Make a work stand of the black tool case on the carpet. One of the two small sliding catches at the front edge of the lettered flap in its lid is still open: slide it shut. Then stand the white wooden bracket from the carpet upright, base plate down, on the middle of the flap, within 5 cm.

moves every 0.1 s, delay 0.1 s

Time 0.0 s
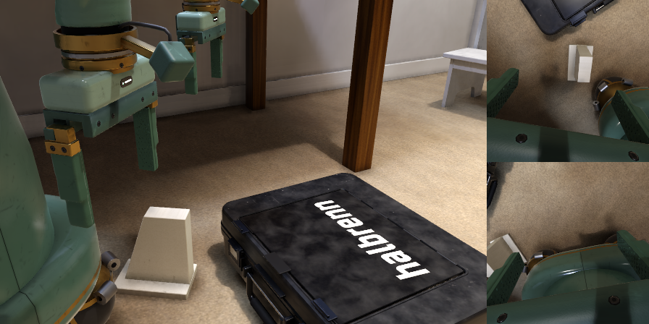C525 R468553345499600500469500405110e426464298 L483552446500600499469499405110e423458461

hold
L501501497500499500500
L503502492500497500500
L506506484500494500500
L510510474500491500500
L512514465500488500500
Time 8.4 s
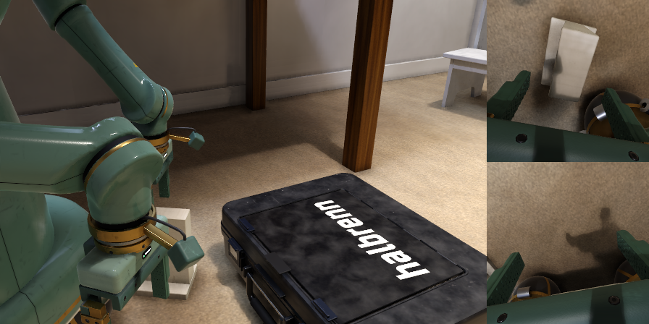C525 R468599345499600500470500405110e410517313 L458614435500600500488500401085e415500447

L501529501
L500522500
L500515500
L500511500
L499506500
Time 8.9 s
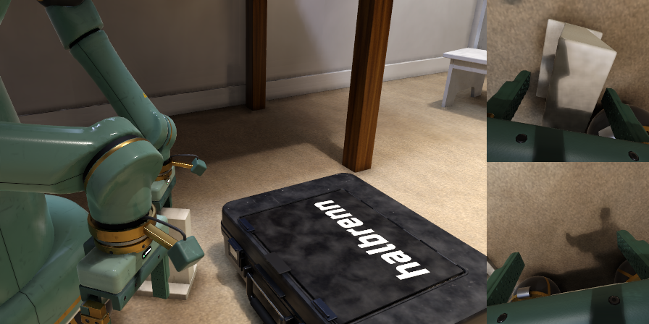C525 R468599345499600500470500405110e410517313 L459627435500600500488500401085e425507442

hold
hold
hold
L500499500500500500460
L500499500500500500460
L500500500500500500460
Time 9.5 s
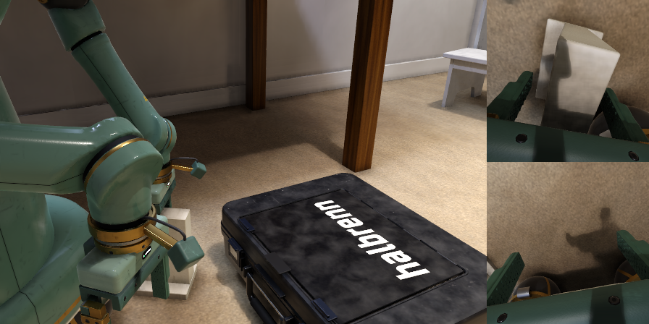C525 R468599345499600500470500405110e410517313 L459628435500600500488500401064e426508441

L500500500500500500460
L500500500500500500490
L500500500500500500490
L500500500500499500490
hold
hold
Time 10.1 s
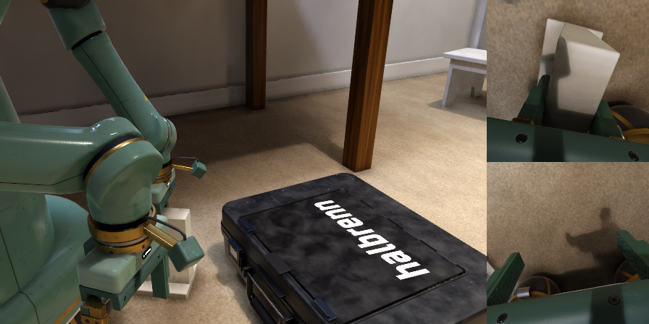C525 R468599345499600500470500405110e410517313 L459628435500600499488499401040e426508442

hold
hold
L500495500
L500488500
L500476500
L501466500
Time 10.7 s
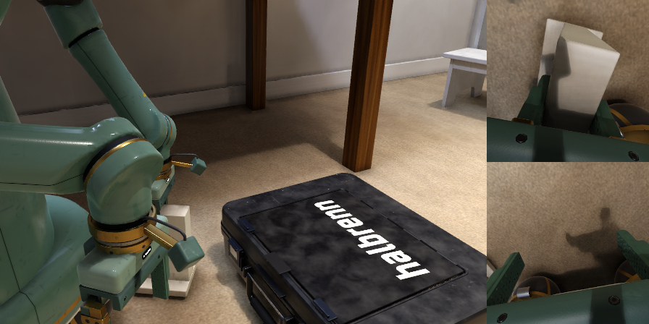C525 R468600345499600500470499405110e410517313 L459625435500600500489500401040e424507442

L501455500
L502448500
L505446500
L510448499
L519452497
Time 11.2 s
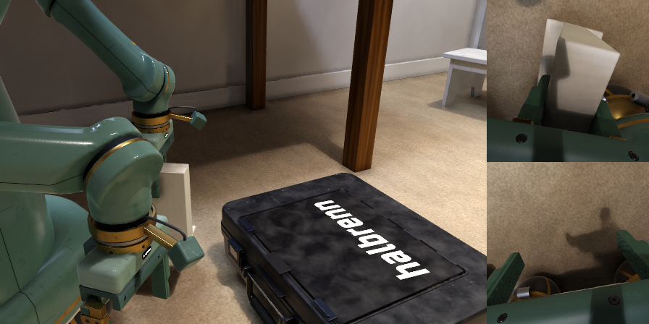C525 R468599345499600500470499405110e410517313 L460599435500600500489500401040e411495450

L529456496
L540465495
L547475494
L553485494
L555492494
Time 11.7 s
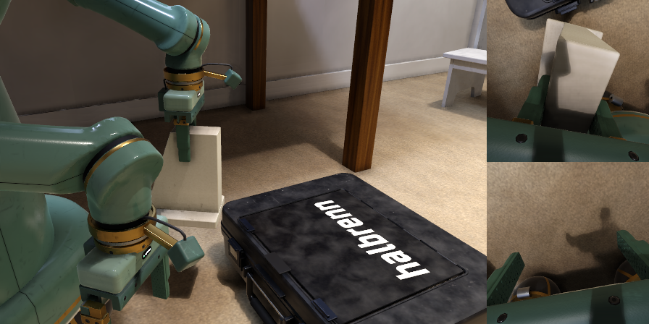C525 R468599345499600500470499405110e410517313 L478581433499600500489500401040e414494454

L555497494
L554499494
L554499494
L554499494e545518487
L553500494
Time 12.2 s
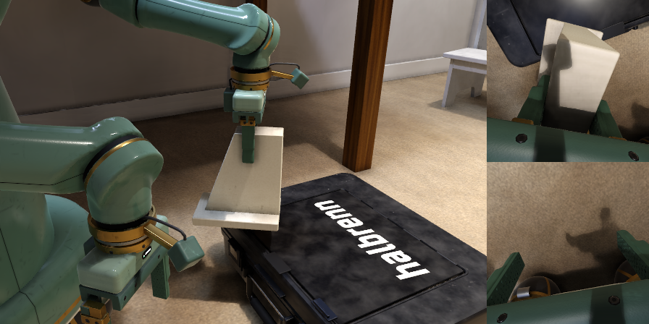C525 R468599345499600500470499405110e410517313 L507581429499600500488500401040e438506451

L554500494
L553499494
L553499494
L553499494
L551500495
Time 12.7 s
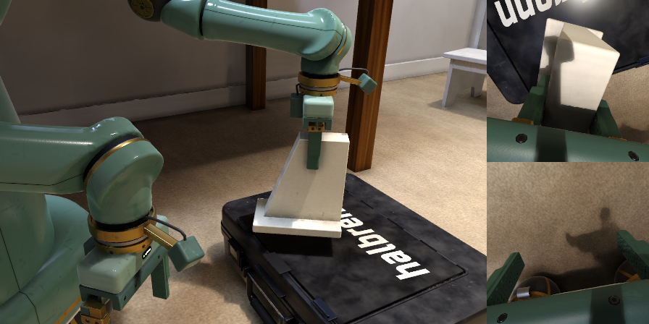C525 R468599345499600500470499405110e410517313 L535583426500600500488500401040e463512443

L544504495
L534508496
L522509497500500499500
L512506498
L504503499
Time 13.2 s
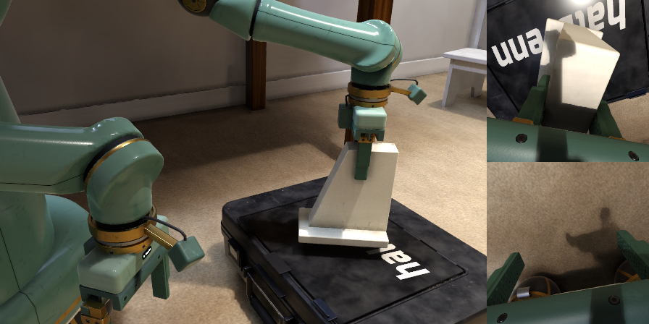C525 R468600345499600500470499405110e410517313 L554587424500600500488500401040e485508434

hold
hold
hold
L500501501
L500505501
L499508500
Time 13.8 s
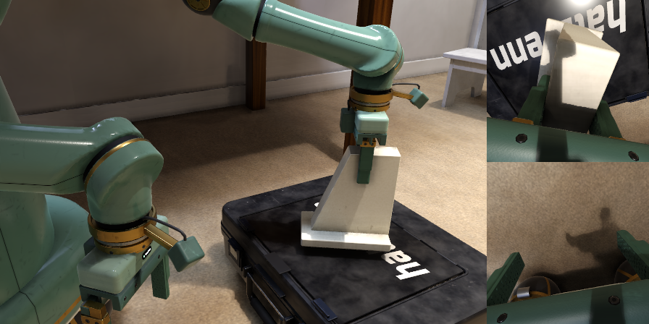C525 R468600345499600500470499405110e410517313 L554589424501600500488500401040e486508433

L499508500
L500508500
L500506500
L500502500
hold
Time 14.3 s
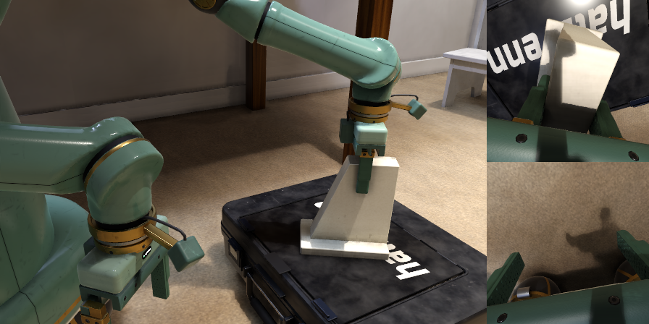C525 R468599345499600500470500405110e410517313 L555593424501600499488500401040e489507431

hold
L499503500500500500540
L499503500500500500540
L499503500500500500540
L499499500500500500514
L499499500
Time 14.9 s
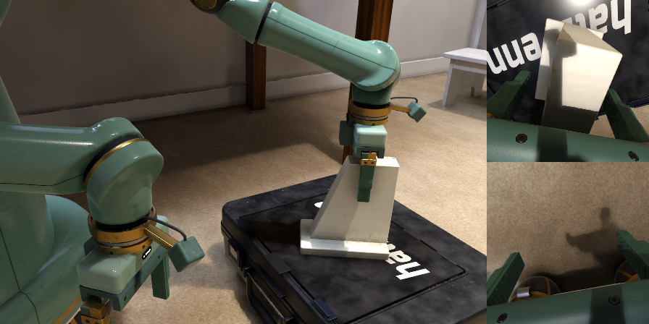C525 R468600345499600500470500405110e410517313 L555594424500600499488500401090e489507431

hold
L500499500
L500494500
L500486500
L500474500
L500464499
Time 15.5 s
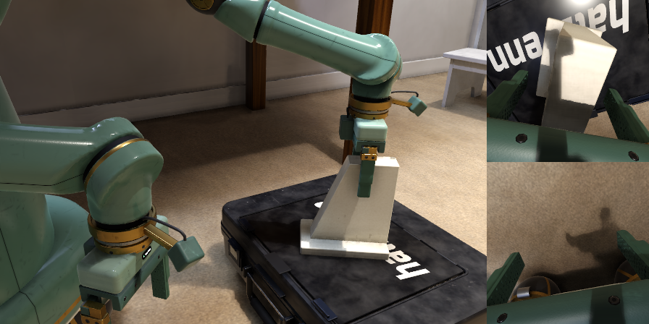C525 R468600345499600500470500405110e410517313 L554590424500600499488499401090e488508432

L498455496
L494451491
L490456485
L487466481
L489478483
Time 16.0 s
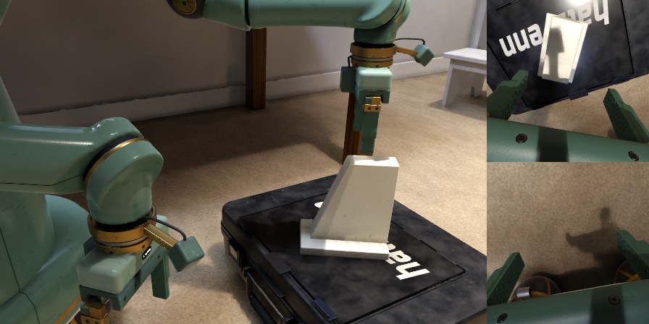C525 R468600345499600500470500405110e410517313 L551568419501600500488500401090e480510436

L492487489
L496494494
hold
hold
L500499500
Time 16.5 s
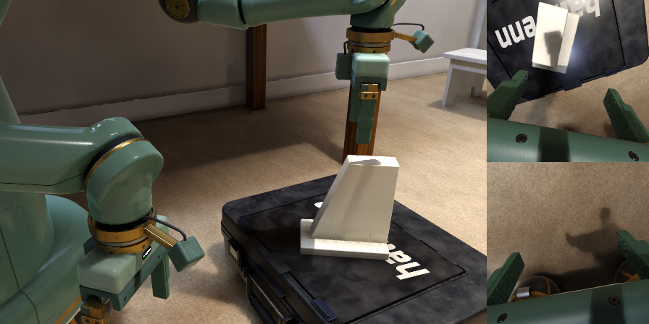C525 R468600345499600500470499405110e410517313 L549563415500600500488500401090e478511434

hold
hold
hold
hold
hold
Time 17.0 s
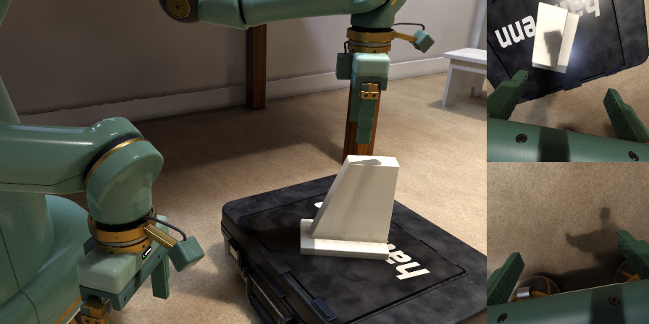C525 R468599345499600500470500405110e410517313 L549563415500600499488500401090e478511434

hold
hold
hold
hold
hold
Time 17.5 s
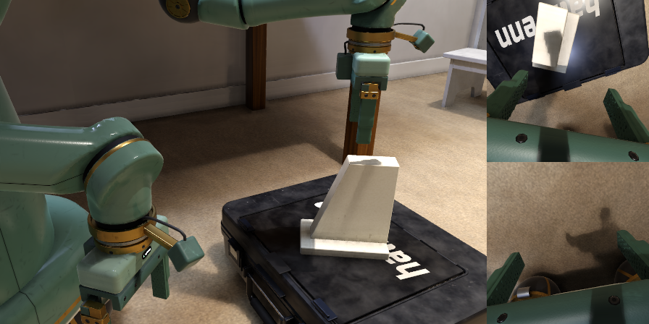C525 R468599345499600500470500405110e410517313 L549563415500600499488500401090e478511434

done
